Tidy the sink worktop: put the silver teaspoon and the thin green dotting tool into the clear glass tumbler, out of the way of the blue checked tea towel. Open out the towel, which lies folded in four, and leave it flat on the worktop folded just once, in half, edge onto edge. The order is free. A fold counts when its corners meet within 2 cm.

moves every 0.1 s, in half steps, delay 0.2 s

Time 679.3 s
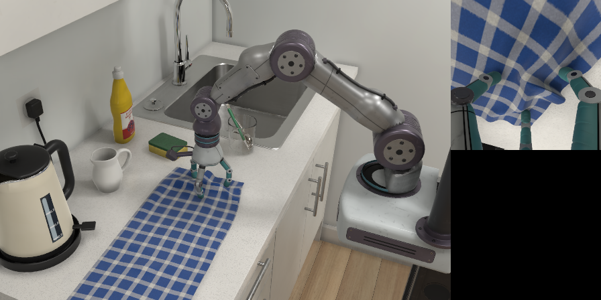C534 R492694501500600500535500594079t500459623i545526624m461522624e538602493

Rt500486500i505503498m489506498
Rt500487500i506504498m486508498
R503504501t500489500i507504499m486508498
Rt500494500i505503499m491505498
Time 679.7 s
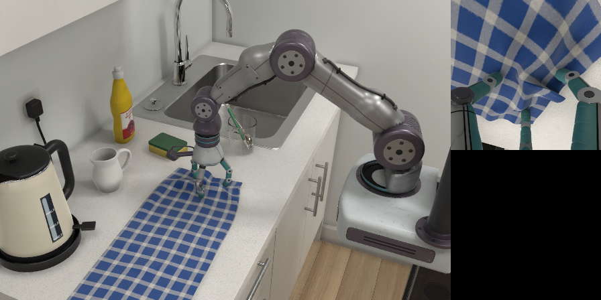C534 R492694501500600500535500594080t500456623i544525624m461523624e538603493

Rm499501500
Rm503498501
Ri501500500
Ri500500501
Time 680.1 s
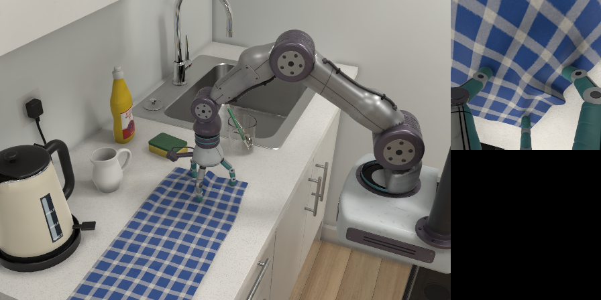C534 R492694501500600500535500594103t500445623i550529622m448530622e538603493

Ri499500501
Rt500500499m502499500
Ri498499501
R501504502501500502500
R501506502500500504500i497498501
Rt500500501
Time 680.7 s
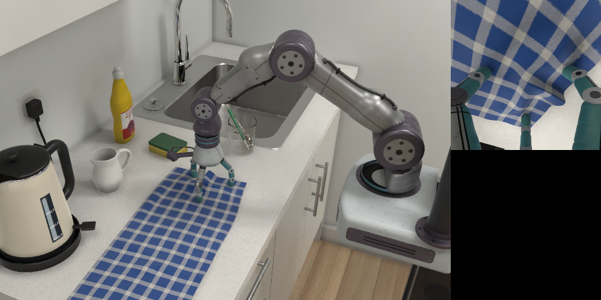C534 R492694501500600500535500594100t500444623i551529623m452528623e538603493

R501506502
Ri497498500m501499501
R501508502
Ri496498501
Rt500501500m502499502
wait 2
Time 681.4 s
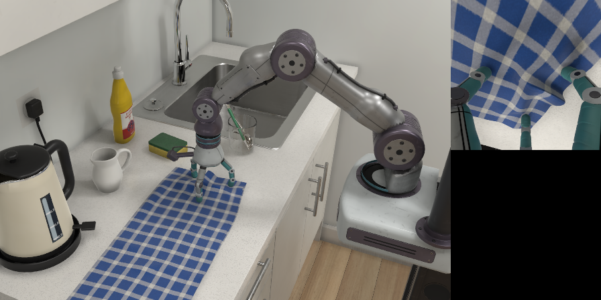C534 R492694501499600500535500594099t500444623i549528623m451528623e538602493

R504508503t500487500i508505501m491505501
R505508502t500486500i511506501m488507500
R505508502t500485498i512507500m488507499
R505508502t500490497i507504498m493504498
R505508502i505503498m495503498
Rt500501500
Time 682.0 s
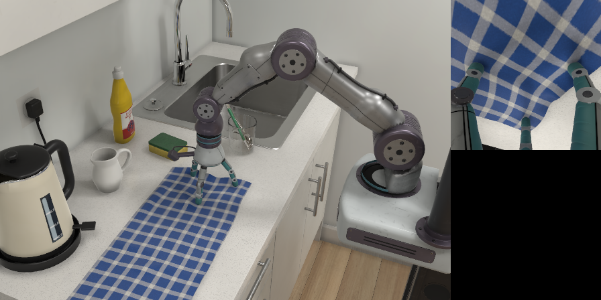C534 R493694501499600500535500594119t500432624i559534624m441534624e538602493

R508506502t500505501
R508508502i501501499m498501499
R508508502t500503501m499501498
Ri500500499
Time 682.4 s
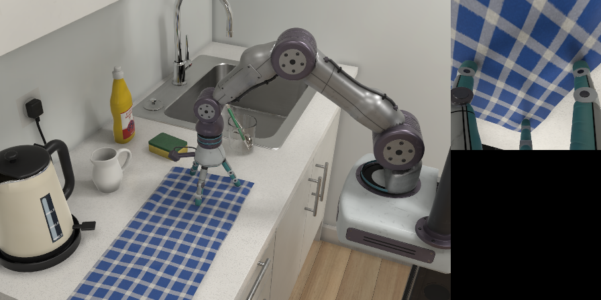C534 R493695501499600500534500594119t500430622i562536623m438536624e539601493

R505506502m500500498
R505506502i499499499m500500498
R505506502500500500500i498499500
R503506501m501500499
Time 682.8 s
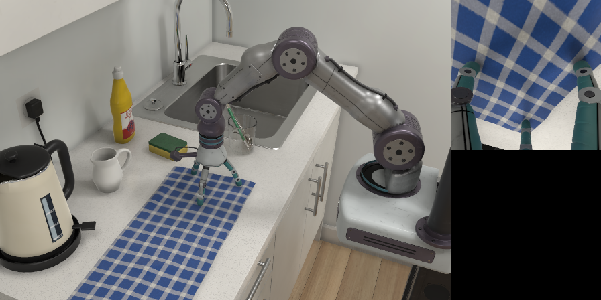C534 R494695501499600500534500594119t500430622i562536622m439535622e539601493

Rt500503501i497498501m501499500
R503506501t500504502m501499501
Ri497498502m501499502
Ri497498502m502499502
Rt500505502m502499502
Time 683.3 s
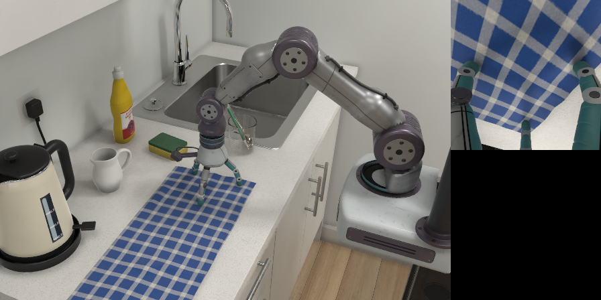C534 R494695501498600500535500594119t500430623i561535622m439535622e539601493

Rm502499502
R506508508i496498502m503498502
R517506518500502500500t500505502
R525506530
R531506536499502498500t500505502
R531506538499502498500t500505502
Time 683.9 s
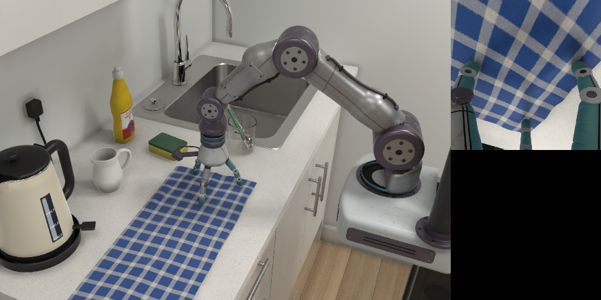C534 R495695503499600501535500594119t500430623i560534623m440535623e539600494

R531506536500504500500
R531506536m502499501
R531506538499502498500
R531506538499502498500t500505501
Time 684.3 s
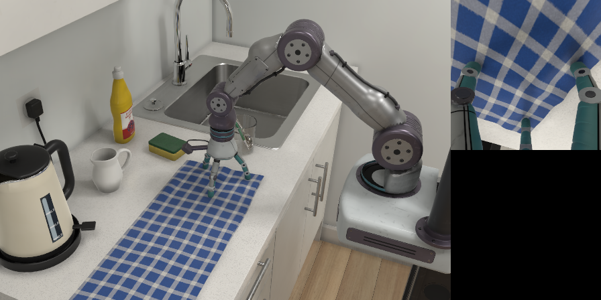C534 R501694510499600501537500593119t500431623i559534623m441534623e542598498

R531506538500504500500
R530506534m501500500
R527506533
R520506525499502498500t500502501i499499501
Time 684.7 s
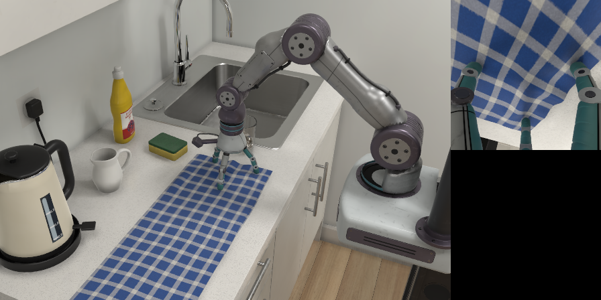C534 R507694517499600500539500592119t500433623i559534623m441534624e545597502

R512506514m500500501
hold
hold
Rt500502501
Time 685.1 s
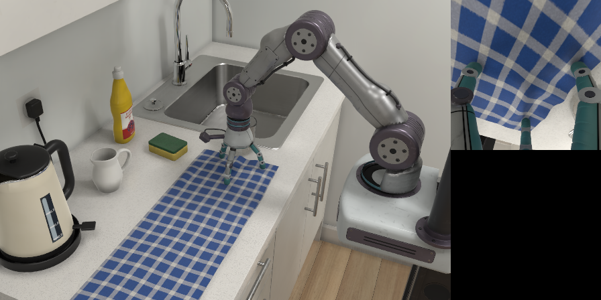C534 R511694522500600500540500592119t500432623i560535623m441534623e547596505

Rm501499500
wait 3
R502478499
R502450495500500500500
R504422482502496504500t500499500i499500500
R508406464504490507500t500498499i501500499
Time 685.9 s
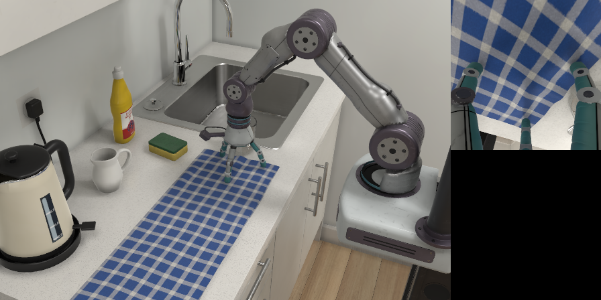C534 R511691522500600500540500592119t500433624i559534624m441534623e548595504

R512400442504484512500m499500500
R515402426505482513500
R516404419506480515500
R516404419504478516500
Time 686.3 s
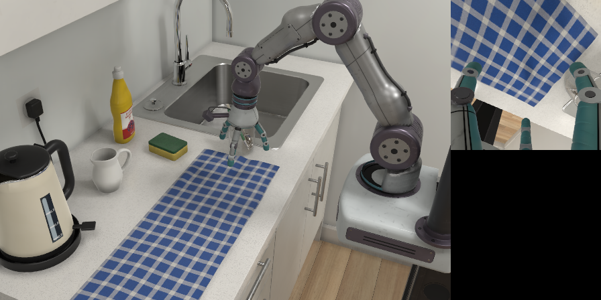C534 R512672512493600503532500595119t500432623i559534623m441534623e559584496

R514410424503480514500
R512420430500482513500
R508436443501486511500
R505454459499490507500
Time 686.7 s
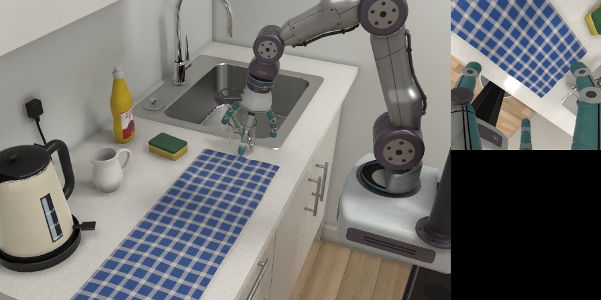C534 R515652496481598504518500598119t500432623i559534623m440535623e576574485

R503476476500494504500
hold
R499500498
hold
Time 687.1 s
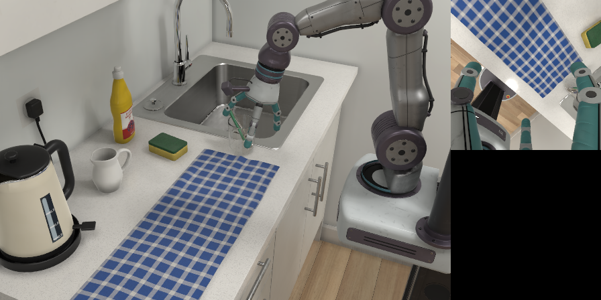C534 R516644489475597503511500599119t500432623i559534623m440535623e585572482

hold
hold
hold
hold
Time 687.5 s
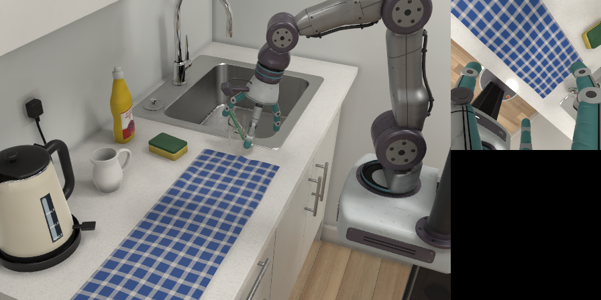C534 R516644489475597503511500599119t500432623i559534623m440535623e585572482

hold
hold
hold
hold
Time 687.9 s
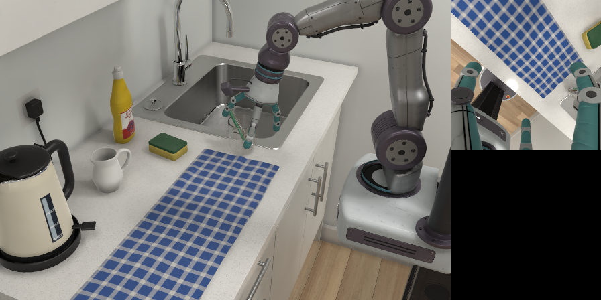C534 R516644489475597503511500599119t500432623i559534623m440535623e585572482

hold
hold
hold
hold
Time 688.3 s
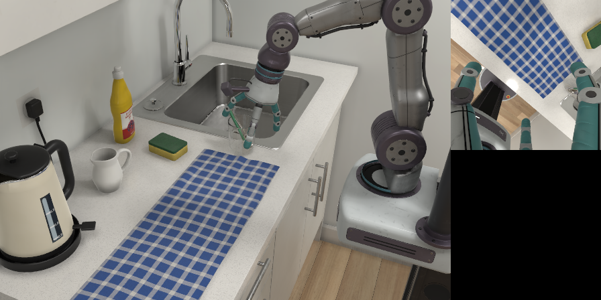C534 R516644489475597503511500599119t500432623i559534623m440535623e585572482

done
